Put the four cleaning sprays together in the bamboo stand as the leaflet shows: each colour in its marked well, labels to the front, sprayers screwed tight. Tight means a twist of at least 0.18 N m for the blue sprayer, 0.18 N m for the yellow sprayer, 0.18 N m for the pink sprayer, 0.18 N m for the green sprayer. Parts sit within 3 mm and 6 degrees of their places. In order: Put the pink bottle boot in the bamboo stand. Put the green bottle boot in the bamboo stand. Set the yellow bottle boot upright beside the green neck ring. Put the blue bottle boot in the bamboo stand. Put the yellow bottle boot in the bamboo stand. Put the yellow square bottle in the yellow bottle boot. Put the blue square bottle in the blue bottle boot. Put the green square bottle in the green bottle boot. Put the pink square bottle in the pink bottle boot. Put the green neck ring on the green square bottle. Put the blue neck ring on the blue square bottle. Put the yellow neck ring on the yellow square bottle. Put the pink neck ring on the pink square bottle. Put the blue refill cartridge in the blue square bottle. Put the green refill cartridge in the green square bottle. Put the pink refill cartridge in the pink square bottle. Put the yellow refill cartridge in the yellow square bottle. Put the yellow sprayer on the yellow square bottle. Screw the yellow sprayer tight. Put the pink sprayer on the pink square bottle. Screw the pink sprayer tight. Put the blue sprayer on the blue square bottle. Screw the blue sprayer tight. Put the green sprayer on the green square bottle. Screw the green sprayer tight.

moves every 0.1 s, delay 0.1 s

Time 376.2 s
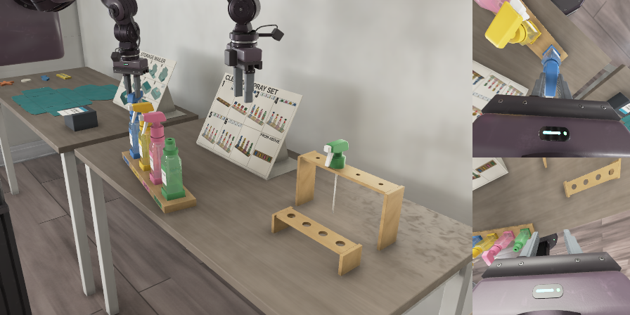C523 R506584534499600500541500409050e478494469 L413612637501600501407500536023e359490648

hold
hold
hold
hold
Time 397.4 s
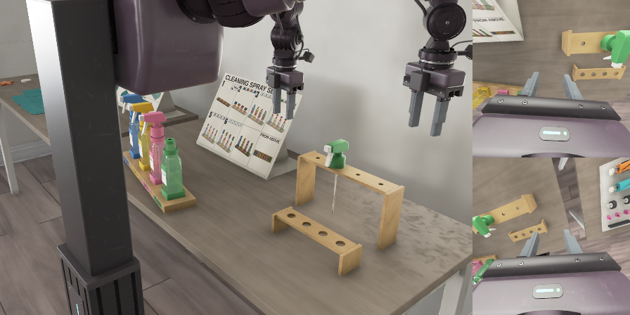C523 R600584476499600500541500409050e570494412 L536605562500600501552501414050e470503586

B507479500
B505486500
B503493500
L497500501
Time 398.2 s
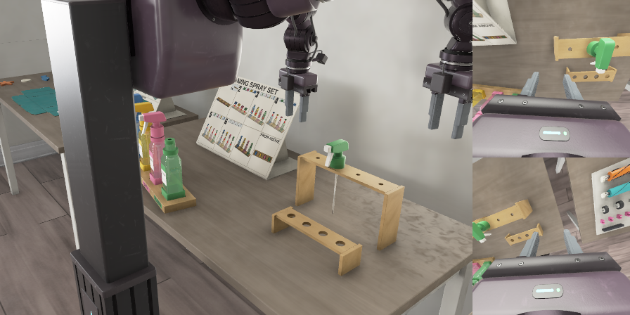C523 R607584472499600500541500409050e579494407 L543605557500600501552500415050e480503580

hold
hold
hold
hold
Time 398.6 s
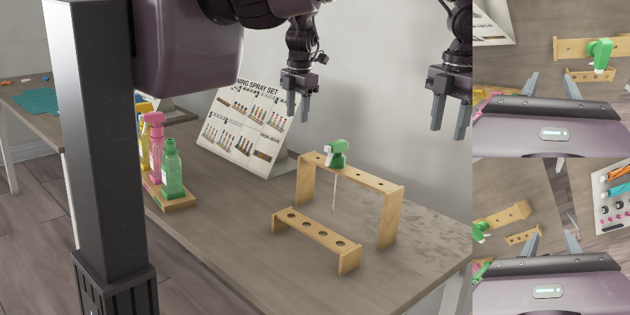C523 R608584471499600500540500409050e579494407 L543605557500600501552501414050e480503580

L508501493500499500500
L520503485500497500500
L529505478500496500500
L534506475500495500500
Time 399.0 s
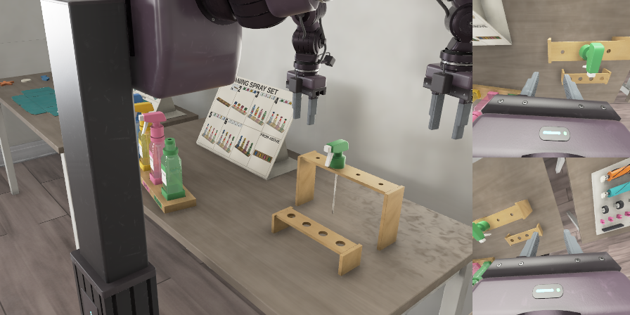C523 R607584472499600500541500409050e579494407 L551606551500600500555501416050e488506574

L535506474500495499500
L533506476500495499500
L526505481500496499500
L519503485500497499500
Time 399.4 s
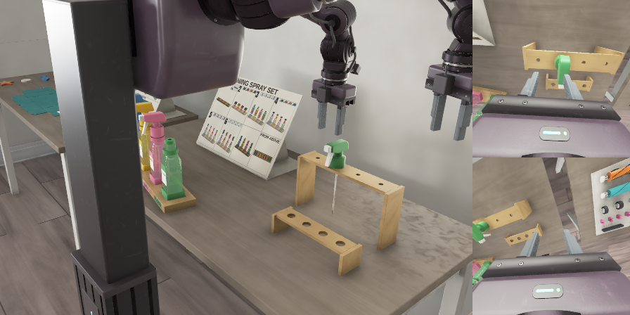C523 R608584471499600500541500409050e579494407 L566609542500600500560500420050e498510563

L510502491
R498499500 L504500496
L501499499
hold
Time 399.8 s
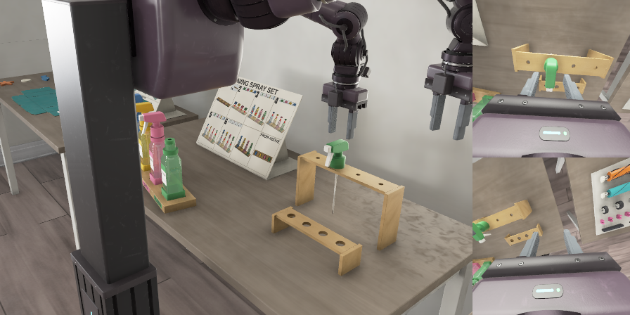C523 R608584471499600500541500409050e579494407 L571610538500600500562500422050e503512556

L498500500500499500500
hold
hold
hold
hold
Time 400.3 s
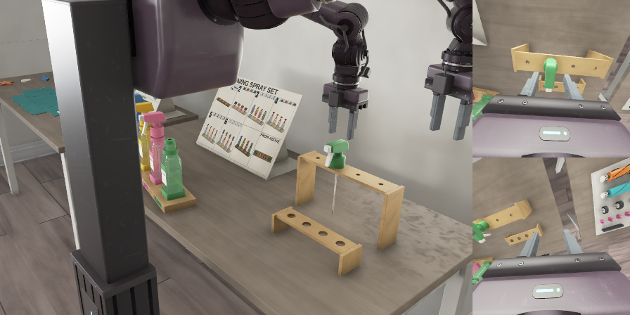C523 R608584471499600500541500409050e579494407 L571610538500600500563500422050e503512556

L497499501
L496499501
L496499501
hold
L498499500
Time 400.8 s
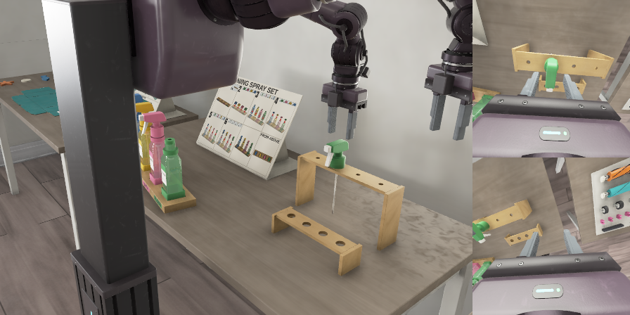C523 R608584471499600500541500409050e579494407 L570610538500600500563500422050e503512556

hold
hold
L498505500
L498512500
L497519499
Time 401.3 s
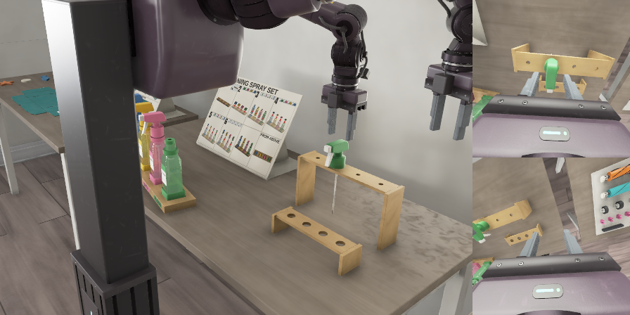C523 R608584471499600500541500409050e579494407 L570612538500600500563500422050e503513556

L498522500
L498517501
L498508500
hold
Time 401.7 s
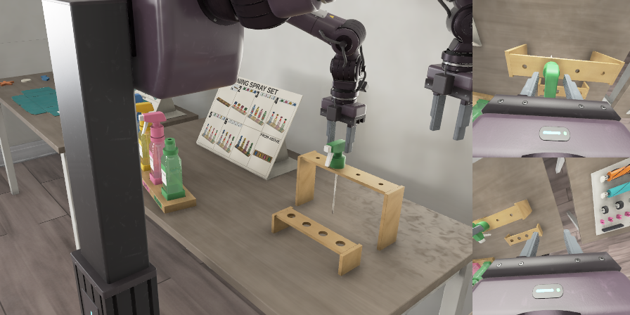C523 R608584471499600500541500409050e579494407 L570620538500600500563500422050e504518554

hold
L498499501
hold
hold
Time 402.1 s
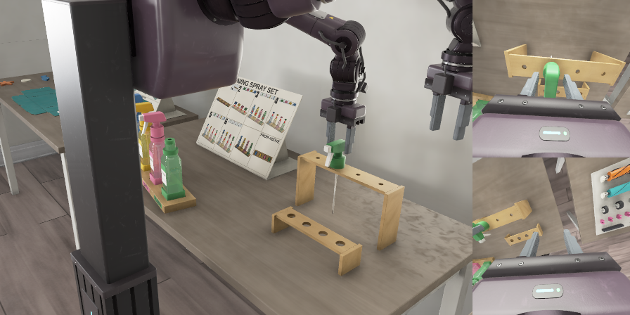C523 R608584471499600500541500409050e579494407 L570620538500600500563500422050e504519554

L498499500499500500460
L498499500499500500460
L497499500500500500460
hold
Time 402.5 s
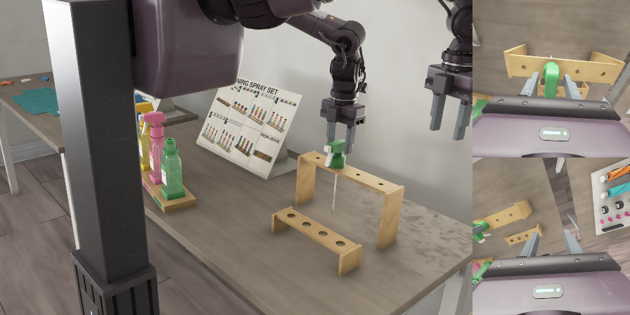C523 R608584471499600500541500409050e579494407 L570620538500600499563500422050e504519554

L498499500500500499460
L498499500500500499469
hold
hold
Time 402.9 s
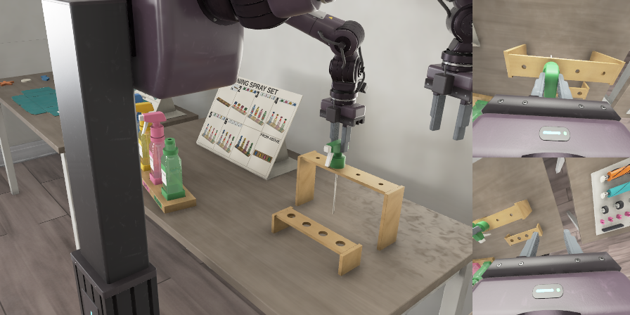C523 R608584471499600500541500409050e579494407 L570620538501600500563499422023e504519554

L498497500
L498483500
L498466500
L497451500
L497441500e497464503
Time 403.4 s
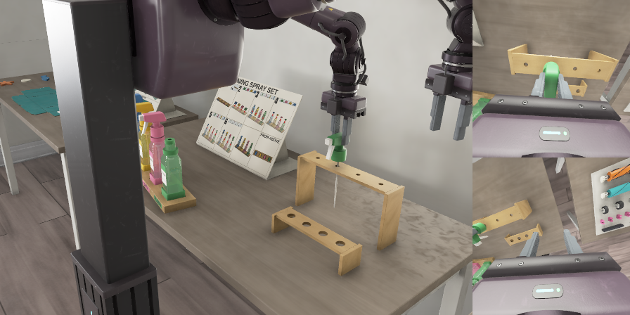C523 R608584471499600500541500409050e579494407 L570613538501600500563499422023e503514556

L498436500e498457497
L497438500500499501500e497452491
L494450501500491501500e495459492
L491466502500482501500e493474497
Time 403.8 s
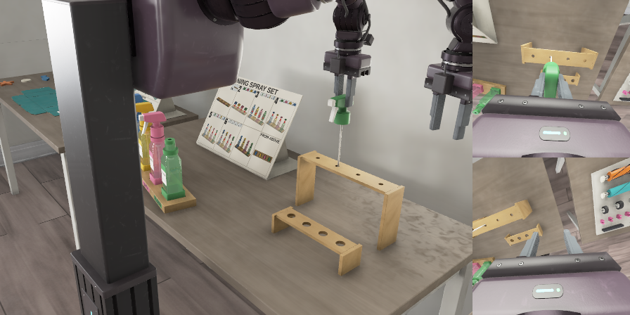C523 R608584471499600500541500409050e579494407 L570583539501600500565500424023e499491557

L488480505499473500500e492484503
L485490507499467500500e492493508
L484496506500464500500e492496509
L484498505500464500500e493499509
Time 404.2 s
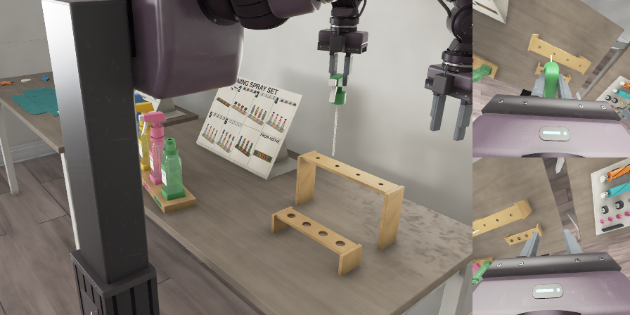C523 R608584471499600500541500409050e579494407 L566576540500600500588500452023e495486560

L484499505500464500500e493499508
L484501505500464500500e493500508
L485502505500464500500e493502509
L485503505500464500500e493500507
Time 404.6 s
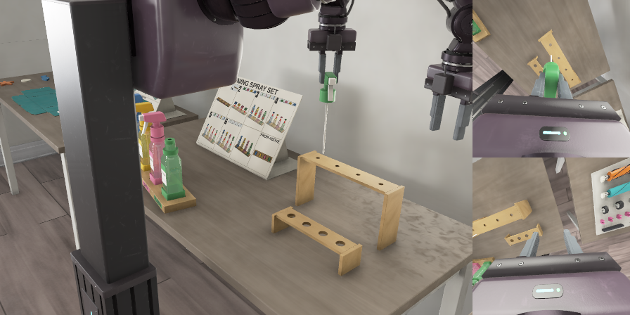C523 R608584471499600500541500409050e579494407 L559576542501600500600499506023e490484565

L486504505500469500500e495501506
L489503504500477500500e496504506
L493502502499487500500
hold
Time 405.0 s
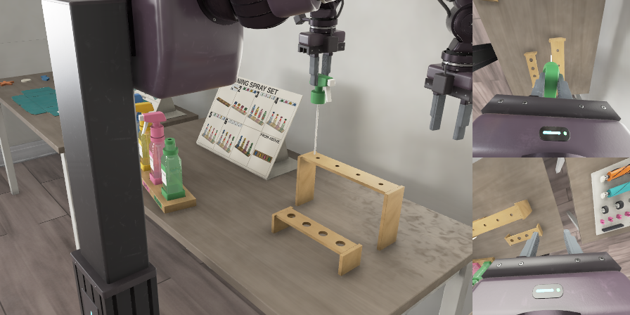C523 R608584471499600500541500409050e579494407 L554577545501600500585499552023e486485569

L498499500500499500500
hold
hold
hold
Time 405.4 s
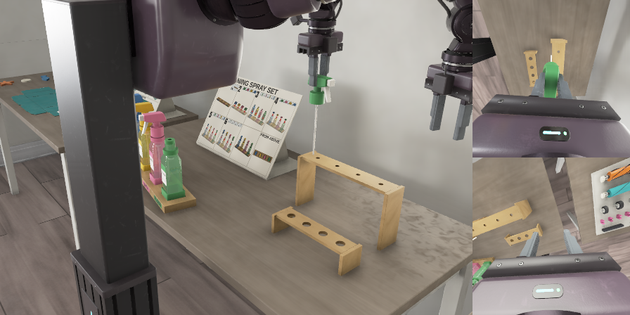C523 R608584471499600500541500409050e579494407 L554578545500600500584500554023e486485570

B495504500
B485512500
B474520500
B464527500
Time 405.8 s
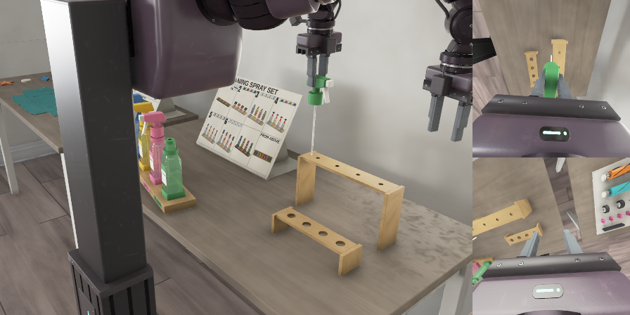C523 R604585471498600500541500409050e571494406 L550578545500600500584500554023e478485570

B457532500
B454535500
B454535500
B456533500
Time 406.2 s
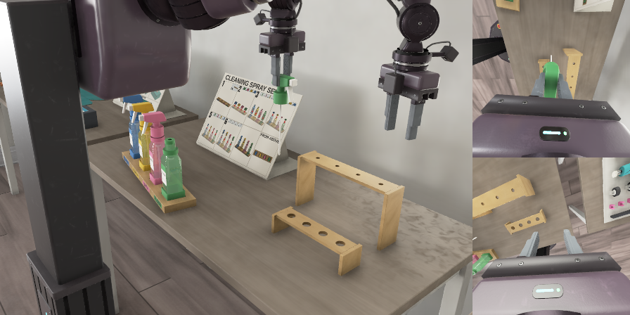C523 R577583470500600500541500409050e546494405 L523577543501600500584499554023e453485569

B461529500
B469523500
B479516500
B490508500
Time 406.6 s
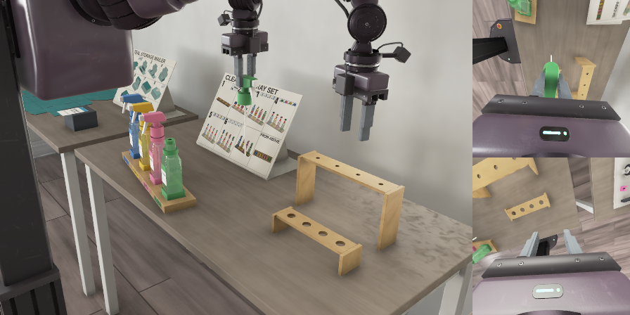C523 R559584470499600500540500409050e531494405 L505577543501600500584499554023e439486567

hold
hold
hold
hold
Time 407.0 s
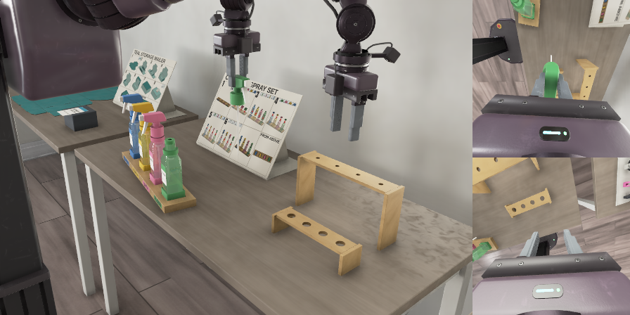C523 R557585470499600500541500409050e528494405 L504578543500600500584500554023e436486567

hold
hold
hold
hold
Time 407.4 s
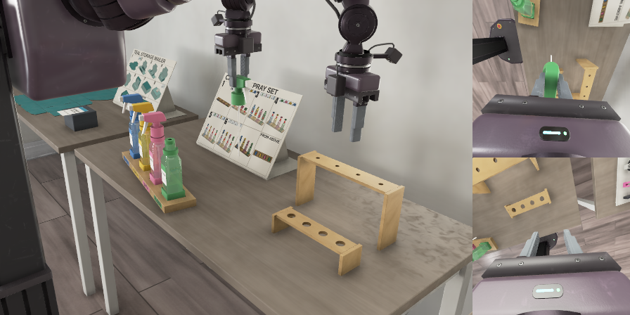C523 R556584469499600500541500409050e528494404 L502577542501600500584499554023e435485568

L501501500
R500500500 L499500500
L490496503500493500500
L477491508500483500500e484491510
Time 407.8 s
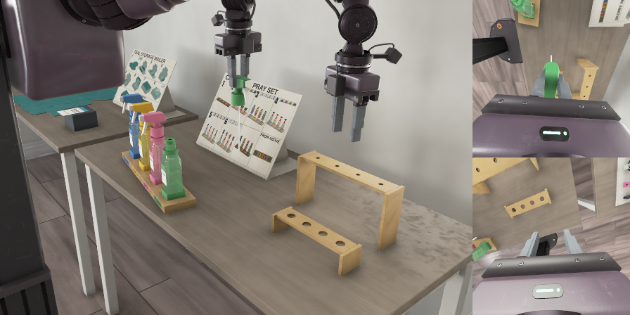C523 R557584469499600500541500409050e528494405 L503578543500600500583500555023e434485569

L466488512500474499500e474488515
L459486515500468500500e468487516
L457486517499465501500e465489516
L458487517499465501500e463492515
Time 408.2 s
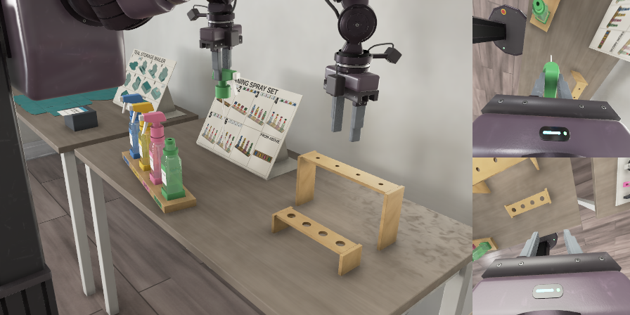C523 R556584469499600500541500409050e528494405 L488572548501600500553499585023e419479576

L459491516500465501500e463492512
L458495515500464501500e462497512
L457497515500465500500e461504513
L457500516500465500500e460502509
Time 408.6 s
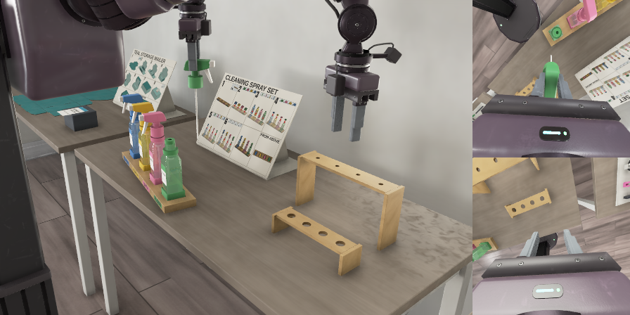C523 R556584469499600500541500409050e528494405 L472569555500600500507500600023e405478581

L463501514500469500500e466500505
L471502510500476501500e475504504
L481502507500485501500e485506503
L490502503500492500500e492504502
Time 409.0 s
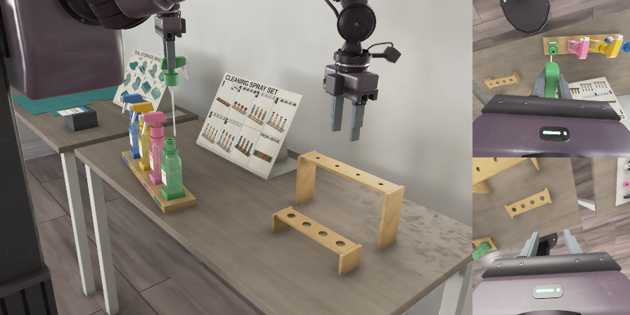C523 R556584469499600500541500409050e528494405 L455570561500600500459500591023e387480584

L496500501
hold
L499499499500500500500
hold
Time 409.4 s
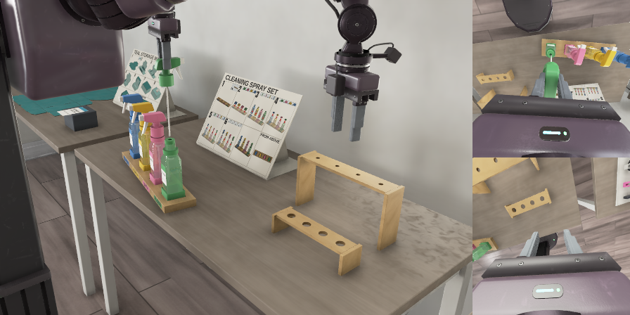C523 R556584470499600500541500409050e528494405 L454570562500600500455500589023e386480584

hold
L498500500
hold
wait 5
L498500498
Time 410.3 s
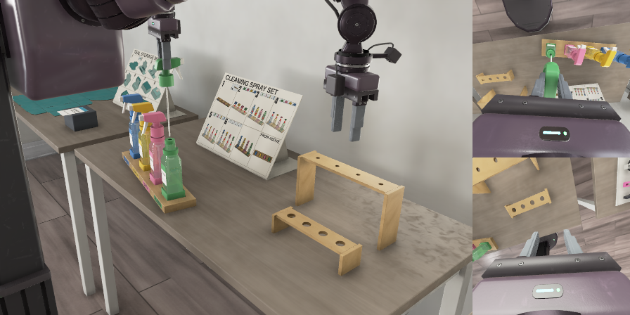C523 R556584469499600500541500409050e528494405 L453570561500600500455500589023e386480584

L498501497499499500500
L499503498
L499505500
L498509500
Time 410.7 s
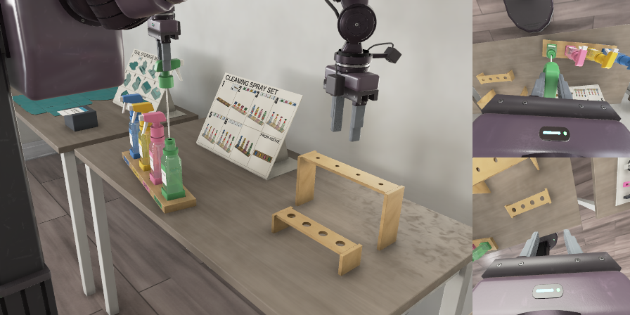C523 R556584469499600500541500409050e528494405 L453572561500600499454501589023e386481585

L498514499
L498525500500497500500
L499535500500493500500
L499540500500492499500
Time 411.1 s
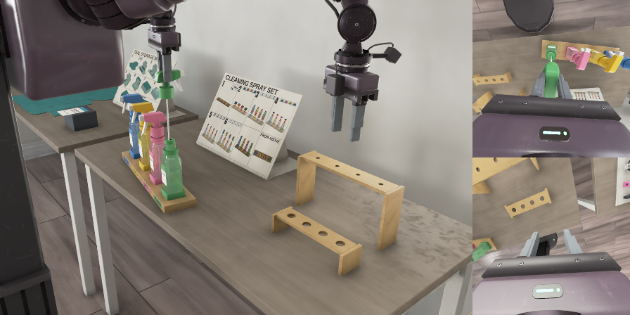C523 R556584469499600500541500409050e528494405 L453581561500600499451501587023e388484586

L499541500500492499500e511524507
L498540499500492500500e511528507
L498539499501492500500e509533507
L499532500e506531505
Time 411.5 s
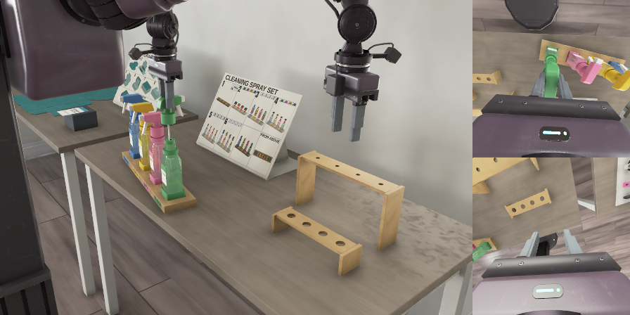C523 R556584470499600500541500409050e528494405 L453601561499600500439500579023e394498589

L498524500500499499500e502523503
L499514500e502514501
L499507499
hold
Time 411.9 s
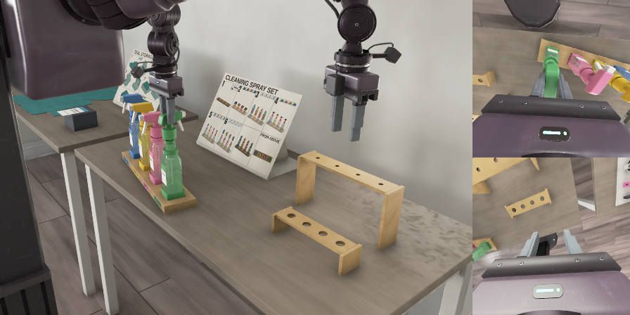C523 R556584470499600500541500409050e528494405 L453609561500600500439501579023e394505590

hold
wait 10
L499500499
L499500499500499500500
L499500500
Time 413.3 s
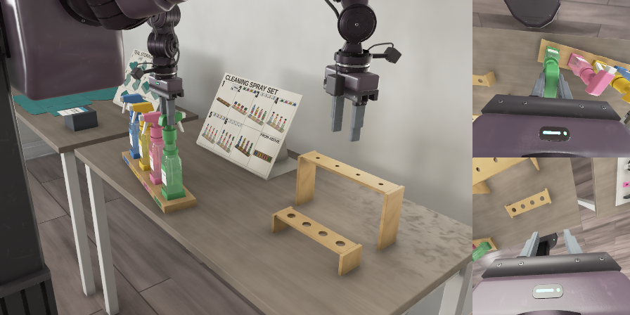C523 R556584469499600500541500409050e528494405 L453609561500600499438501579023e395506590

L499502500
L499505500
L499506500
L499506500
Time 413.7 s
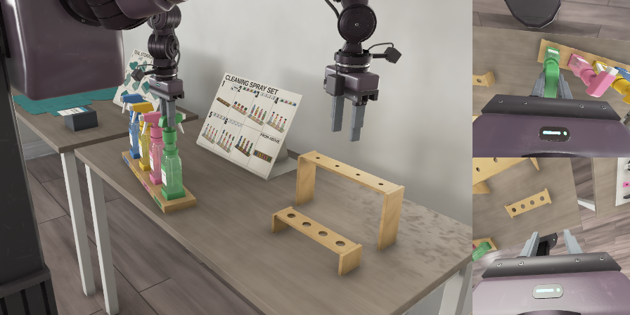C523 R556584469499600500541500409050e528494405 L454611561500600499438500578023e395506590

L499506499
L499506499
L499505500
L499503500
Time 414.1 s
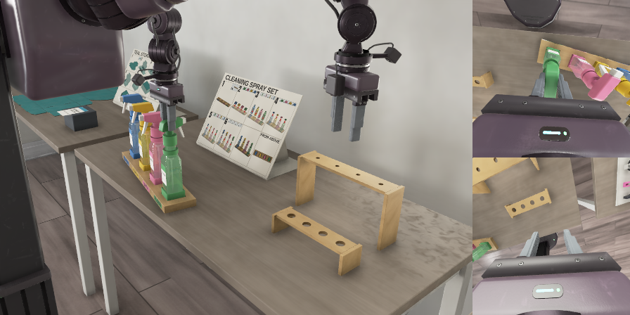C523 R556584469499600500541500409050e528494405 L454614561500600499438500578023e396508590

Le501505500
hold
hold
L498501500500522500500
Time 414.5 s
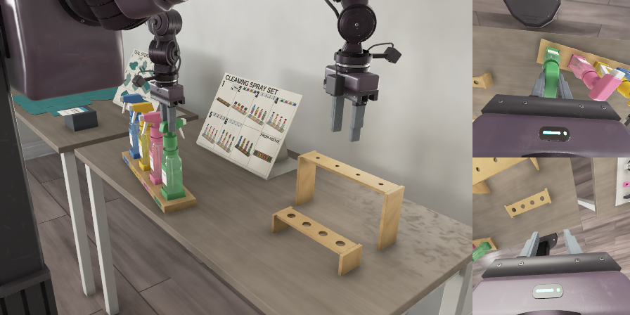C523 R556584469499600500541500409050e528494405 L454614561500600500438500578023e396509590

L498502500500543500500
L498502500500550500500e506492499
L498502500500551500500
L498502500500551500500e502502500
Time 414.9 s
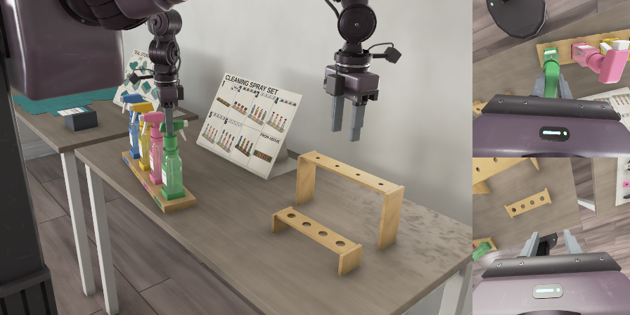C523 R556584469499600500541500409050e528494405 L454614561500600500495500600023e397506590

L498502500500551500500
L498502500500551500500
L498502500500552500500e504503499
L498502499500552500500
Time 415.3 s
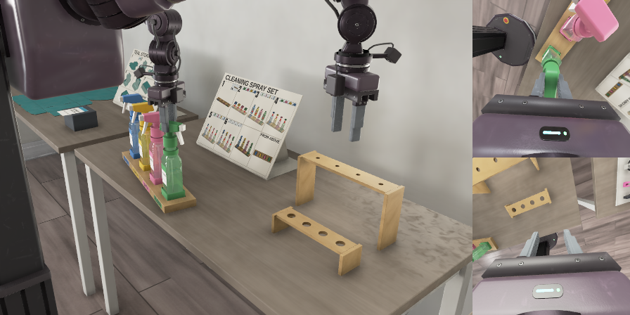C523 R556584469499600500541500409050e528494405 L454614561500600500559500581023e398506590

L498502499500551500500
L498502500500551500500e502502500
L498502500500551500500
L498502500501551500500
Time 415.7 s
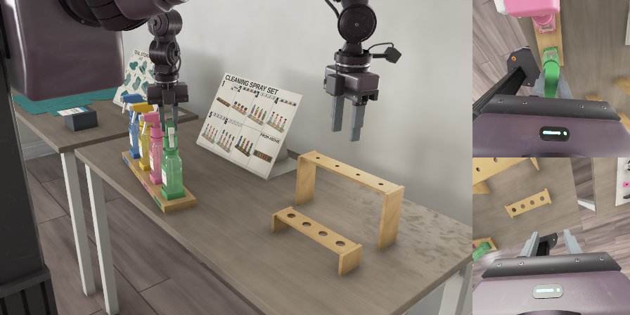C523 R556584469499600500541500409050e528494405 L454614561500600500599500516023e398506590

L498502500501552500500e502505500
L498502500501552500500
L498502500501551500500
L498502500501551500500e502501500
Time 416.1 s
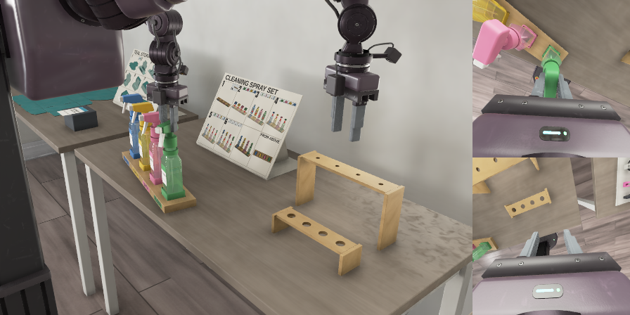C523 R556584469499600500541500409050e528494405 L454615561500600500575500433023e398506590

L498502500500551500500
L498502501500551500500e501502500
L498502500501551499500e500504500
L498502500501551499500
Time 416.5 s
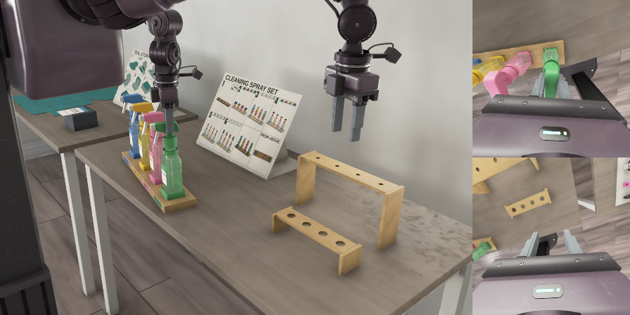C523 R556584469499600500541500409050e528494405 L454615561500600500516500401023e398506590

L498502500500551499500e500502500
L498502501500552499500e499505500
L498502500500552499500
L498502500500551499500e500502500
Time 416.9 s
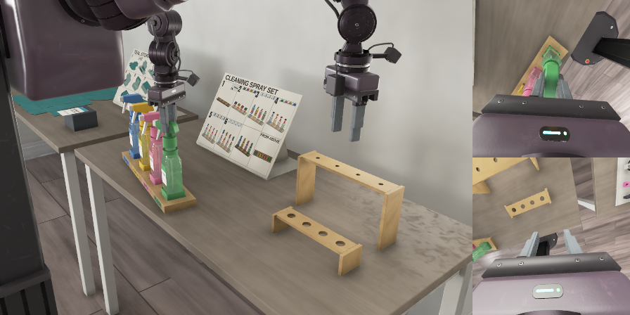C523 R556584469499600500541500409050e528494405 L454615561500600500434500425023e397507590

L499502500500551499500
L499502500500551499500
L498502500500549499500
L499502500500536500500
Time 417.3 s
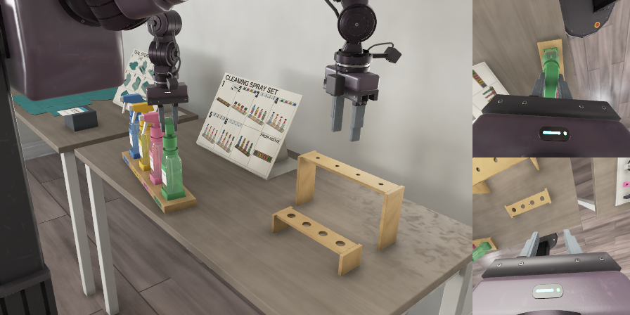C523 R556584469499600500541500409050e528494405 L454615561500600500401500483023e398506590

L499502500500523500500
L498502500500517499500
L498502500500516499500e503496499
L500502498499516499500e520475492
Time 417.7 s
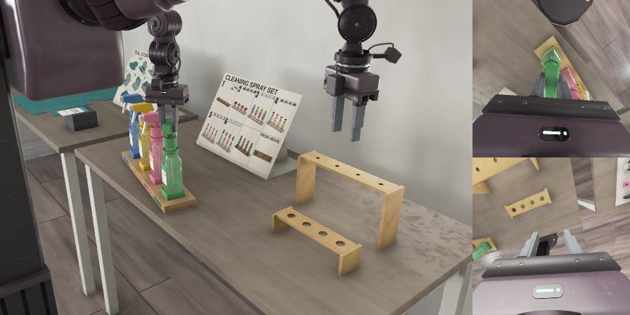C523 R556584469499600500541500409050e528494405 L454615561500600500404500528023e399503589

L500502497500515500500e535457484
L499501498500512500500e532464482
hold
hold
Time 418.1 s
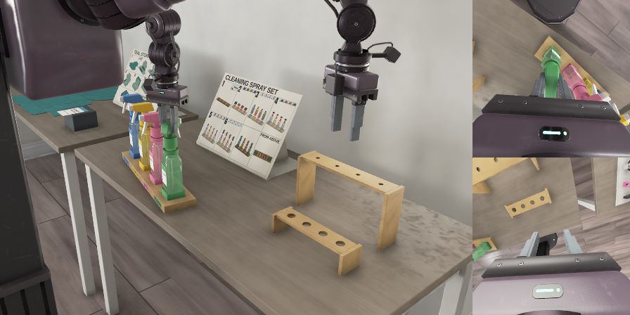C523 R556584469499600500541500409050e528494405 L454615560500600500411500546023e410489584

L498501500
hold
L498501500499500500525
L498501499500500500500
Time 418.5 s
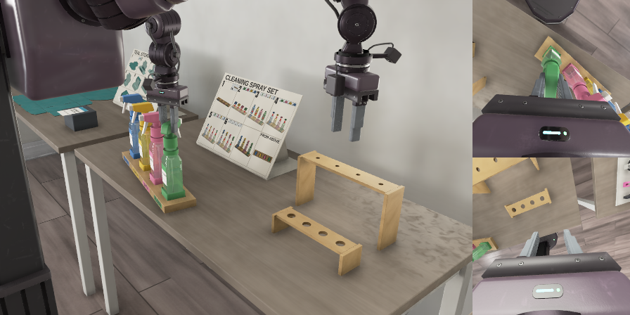C523 R556584470499600500541500409050e528494405 L454615560500600500411500546023e410489584

hold
hold
hold
hold
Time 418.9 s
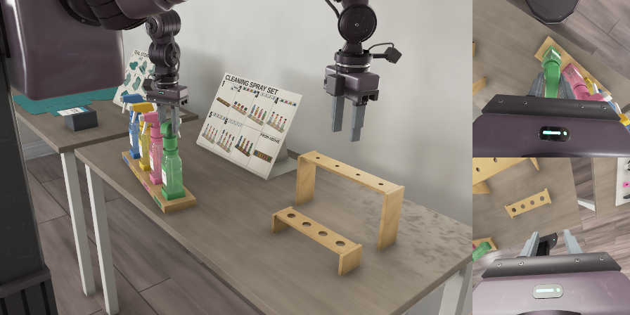C523 R556584469499600500541500409050e528494405 L454615560500600500411500546045e410489584

hold
hold
L498493501499498499500
L497479502499492499500e478499506
